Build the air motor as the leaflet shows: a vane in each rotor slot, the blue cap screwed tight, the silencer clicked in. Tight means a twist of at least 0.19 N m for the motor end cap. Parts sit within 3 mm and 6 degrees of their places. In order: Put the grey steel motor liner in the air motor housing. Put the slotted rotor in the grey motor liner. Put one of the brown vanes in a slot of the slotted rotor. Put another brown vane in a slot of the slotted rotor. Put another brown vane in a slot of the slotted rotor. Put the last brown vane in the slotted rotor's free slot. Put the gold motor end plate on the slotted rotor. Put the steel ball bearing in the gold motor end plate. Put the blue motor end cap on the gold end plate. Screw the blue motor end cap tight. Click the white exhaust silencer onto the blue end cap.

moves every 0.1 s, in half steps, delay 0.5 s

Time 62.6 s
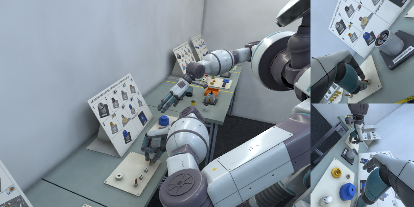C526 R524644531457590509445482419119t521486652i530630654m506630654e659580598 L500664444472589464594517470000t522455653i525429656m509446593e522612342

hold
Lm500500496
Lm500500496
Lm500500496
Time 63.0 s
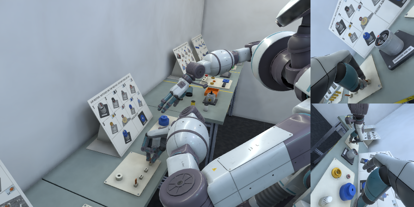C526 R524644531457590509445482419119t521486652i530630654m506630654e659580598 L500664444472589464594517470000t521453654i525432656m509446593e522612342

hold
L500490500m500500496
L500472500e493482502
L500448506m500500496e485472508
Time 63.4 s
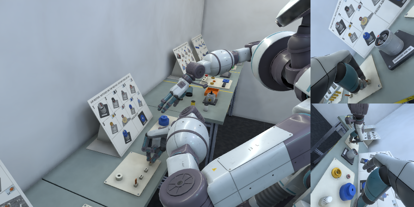C526 R524644531457590509445482419119t521486652i530630654m506630654e659580598 L500664444472589464594517470000t522453653i525434655m509446588e522612342

L502428515e480468519
L507422533498500499500m500499497e475472543
L511424557498500501500e472474571
L513438579496500501500e467462597
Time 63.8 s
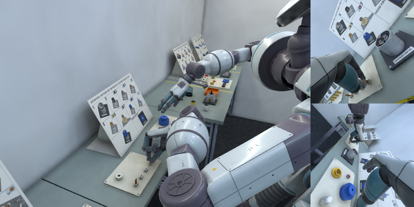C526 R524644531457590509445482419119t521486652i530630654m506630654e659580598 L500663444472589464594517470000t522453653i525434655m509446583e522612342

L516456592496500501500e457424615
L516472600495500503500e459404624
L518488600495500503500e473422625
L518502592496500501500e489456613
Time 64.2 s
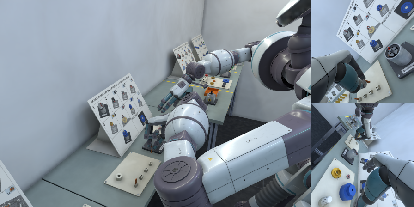C526 R524644531457590510445482419119t521486652i530630654m506630654e659580598 L501648449472589464594518470000t521453653i525434655m509446580e519605346

L515516579e499488591
L510524555500500500500e506506562
L505530528
L502526509
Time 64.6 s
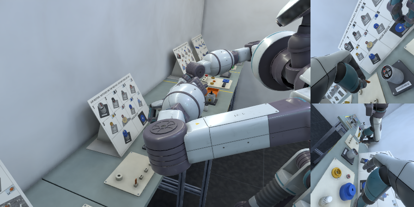C526 R524644531457590510445482419119t521486652i530630654m506630654e659580598 L504640468470587461593518469000t521453653i525434655m509445579e511592369

L501514502
hold
hold
hold
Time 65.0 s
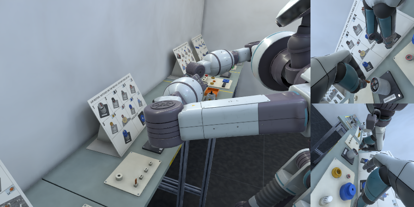C526 R524644531457590510445482419119t521486652i530630654m506630654e659580598 L506643482470586459593518469000t521453653i525434655m509445579e510587389

hold
hold
L501502498
L501508498
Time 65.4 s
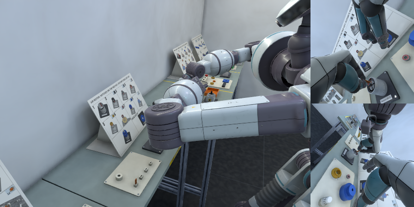C526 R524644531457590510445482419119t521486652i530630654m506630654e659580598 L506646484470586459593518469000t521453653i525434655m509445579e510589390

L500512500
L500512500
L500512500
L500512500
L500512500
L500510500
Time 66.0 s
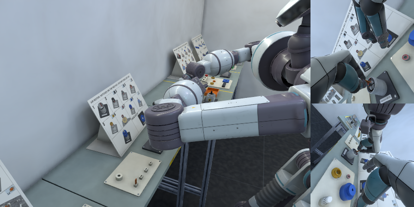C526 R524644531457590509445482419119t521486652i530630654m506630654e659580598 L506646484470586459593518469000t521453653i525434655m509445579e510589390

L500508500
L500506500
L500506500
L500508500
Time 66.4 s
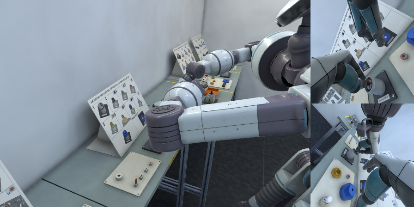C526 R524644531457590509445482419119t521486652i530630654m506630654e659580598 L506649484470586459593518469000t521453653i525434655m509445579e511591390

L500510500
L501510498
L501510498e500496500
Le499494502
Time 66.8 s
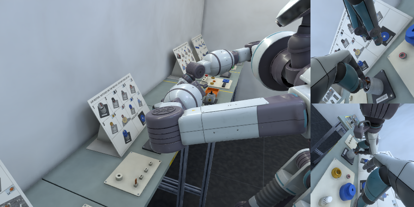C526 R524644531457590509445482419119t521486652i530630654m506630654e659580598 L506651484470586459593518469000t521453653i525434655m509445579e511592390

hold
hold
hold
Lt502495499i501505499m500499500
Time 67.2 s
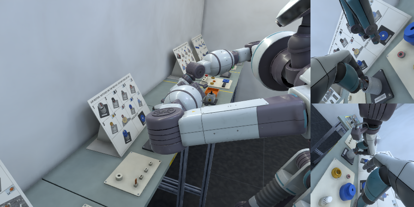C526 R524644531457590509445482419119t521486652i530630654m506630654e659580598 L506653484470586459593518469000t521453653i525434655m509445579e511593390

Lt500499500i500501500m500499500
Lt500501500i500500499m500501500
Li500499500m500501500
Lt500500499i500498500
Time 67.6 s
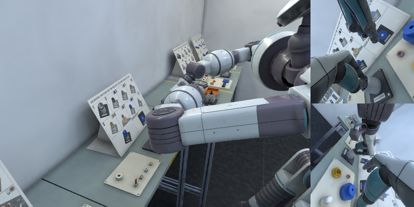C526 R524644531457590509445482419119t521486652i530630654m506630654e659580598 L507654483470586459593518469000t521453653i525434655m509445579e511592390

Lt500500499i499496500
Lt500502500i499493500
Lt500506500i499490498m500500505
Lt500507500i498487499m500500507
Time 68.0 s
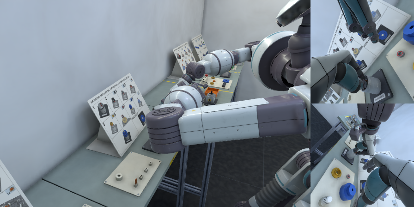C526 R524644531457590509445482419119t521486652i530630654m506630654e659580598 L506654483470586459593518469000t522454653i525434656m509445579e511592390

Lt500507500i499492500
L500498500t501507500i500498501m500502505
L500482500t501507501m500502505
L501466496
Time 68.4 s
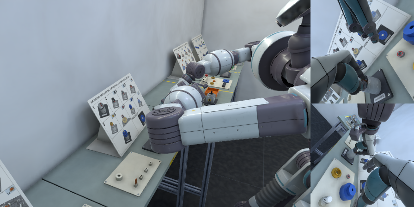C526 R524644531457590509445482419119t521486652i530630654m506630654e659580598 L506654483470586459593518469000t521456653i525433656m509446579e511592390

L495462480t500501501m500500503
L487468459t500496500m500499502
L478478430t500494500e490476425
L472484407502500499500m500499502e493474398
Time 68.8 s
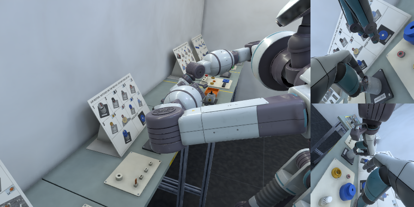C526 R524644531457590509445482419119t521486652i530630654m506630654e659580598 L506653483470586459593518469005t521461652i524423655m509447587e511592390

L468490393m500499501e500478382
L466496391502500499500e507484377
L468502391e514484377
L468506391502498499500e522484377
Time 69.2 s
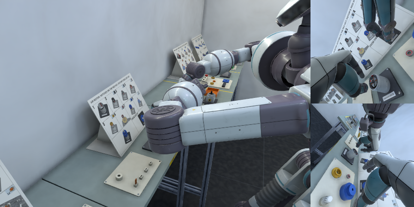C526 R524644531457590509445482419119t521486652i530630654m506630654e659580598 L505646478470586459593518469007t522463653i524424655m509447591e510589385

L466508391e528482377
L468514391502500499500e536488379
L470522394e543492383
L468526398502500499500e549496391
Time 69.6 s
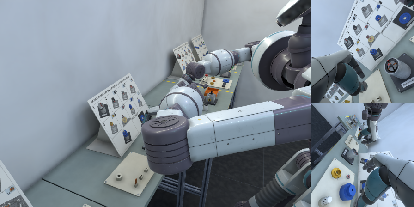C526 R524644531457590509445482419119t521486652i530630654m506630654e659580598 L498644455470587461593518469004t522459653i524424655m509446592e510584361

L472534409e547498407
L479542426e541508428
L488542455e526512459
L493536481
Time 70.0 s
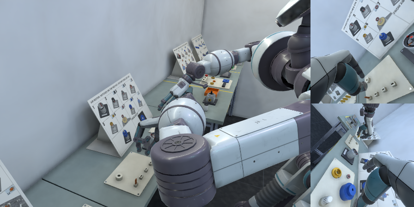C526 R524644531457590509445482419119t521486652i530630654m506630654e659580598 L491647433471588463593518469004t522459653i524424655m509446592e516581335

L497522495
hold
hold
L502504501
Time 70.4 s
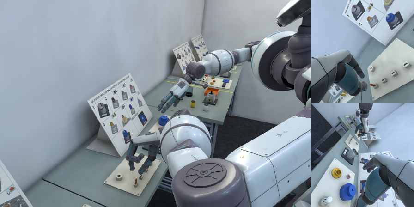C526 R524644531457590509445482419119t521486652i530630654m506630654e659580598 L486654415471588463594518469004t522459653i524424655m509446592e525581316

L501514502
L499524502
L499528502
L500526500
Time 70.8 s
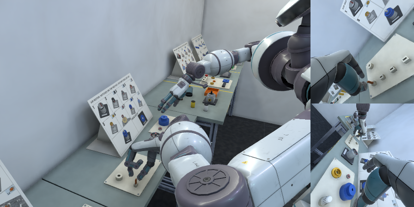C526 R524644531457590509445482419119t521486652i530630654m506630654e659580598 L486658414471588463594518469004t522459653i524424655m509446592e527583313

L500516500
hold
hold
hold
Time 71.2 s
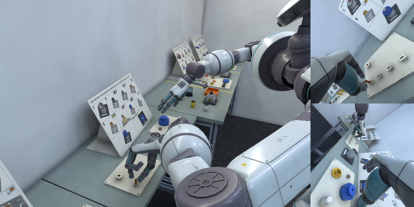C526 R524644531457590509445482419119t521486652i530630654m506630654e659580598 L486662414471588463594518470004t522459653i524424655m509446592e527585314

Lt500497500i500502500
Lt500496500i500504500
Lt500496500
Lt499496500i500504500
Lt499496500i500504500
Lt500496500i501504500
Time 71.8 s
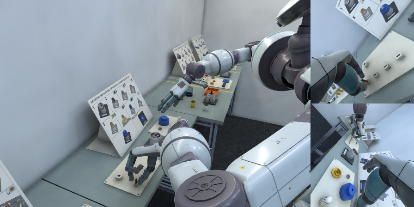C526 R524644531457590509445482419119t521486652i530630654m506630654e659580598 L486664414471588463594518469004t522459653i524424655m509446592e527587314

Lt500496500i500505500
Lt500499500i500503500
Lt501497499i501504499m500500499
Lt501493497i501506497m500500496
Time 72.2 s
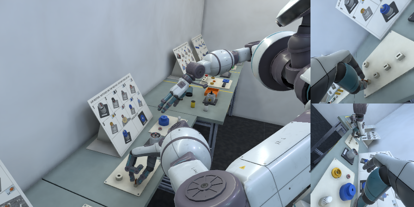C526 R524644531457590509445482419119t521486652i530630654m506630654e659580598 L486664414471588463594518469000t522455653i524428655m509446592e527587314

hold
Lt501492498i501507498m500500496
Lm500500496
Lm500500496
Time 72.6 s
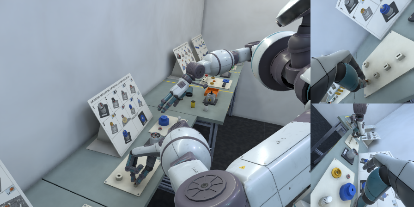C526 R524644531457590509445482419119t521486652i530630654m506630654e659580598 L486664414471588463594518469000t521452654i524432656m509446592e527587314

Lm500500496
L500490500e498488499
L500470500m500500496e497476497
L502446507501506496500e498466491
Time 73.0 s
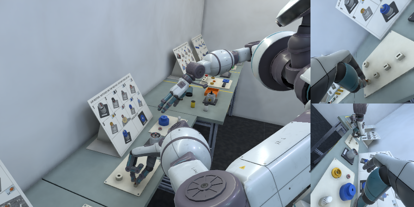C526 R524644531457590509445482419119t521486652i530630654m506630654e659580598 L486664414471588463594518469000t521451653i525432655m509446589e527587314

L509432519504516493500e502458484
L515428535505528491500m500499498e503448480
L519436549505542489500
L521450558508550488500
